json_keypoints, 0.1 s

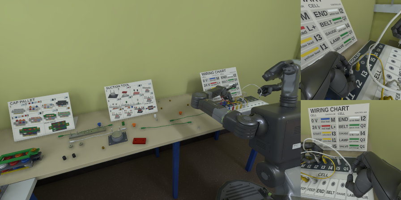R 499 -318 902, 5 64 -77, 100 -9 0, 2, tips 18 34 106, 18 56 108, 6 45 63, -10 43 56, -22 42 50. L 569 -127 844, -26 -52 -81, -86 51 -5, 2, tips 19 -33 107, 18 -56 109, 7 -45 63, -10 -43 56, -22 -42 51. Base. Camera -416 777 1496, 88 -15 -46, -20 -98 -6
{"right": {"points": [492.9, -395.1, 993.5, 488.6, -317.3, 901.6, 510.3, -319.3, 901.5], "thumb": [17.5, 33.9, 106.4], "index": [18.5, 56.3, 108.3], "middle": [6.5, 45.0, 62.6], "ring": [-10.0, 42.8, 55.6], "little": [-21.8, 42.0, 50.5]}, "left": {"points": [600.2, -64.0, 941.4, 559.9, -121.3, 843.4, 578.6, -132.3, 844.6], "thumb": [18.7, -33.5, 106.9], "index": [18.5, -55.7, 108.6], "middle": [6.7, -44.7, 63.1], "ring": [-9.9, -43.3, 55.8], "little": [-21.9, -42.0, 50.7]}, "base": [0.0, 0.0, 0.000]}

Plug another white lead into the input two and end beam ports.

{"right": {"points": [493.0, -394.9, 993.6, 489.6, -317.2, 901.7, 509.5, -319.0, 901.6], "thumb": [17.6, 37.8, 104.4], "index": [19.4, 50.1, 104.4], "middle": [6.5, 45.0, 62.5], "ring": [-10.0, 42.8, 55.7], "little": [-21.1, 41.3, 51.1]}, "left": {"points": [599.6, -63.6, 936.2, 559.7, -121.2, 838.2, 577.0, -131.4, 839.3], "thumb": [19.0, -44.6, 100.7], "index": [21.3, -43.8, 101.6], "middle": [6.7, -44.8, 63.1], "ring": [-10.0, -43.5, 55.7], "little": [-21.5, -42.0, 50.7]}, "base": [-0.1, -0.1, 0.000]}
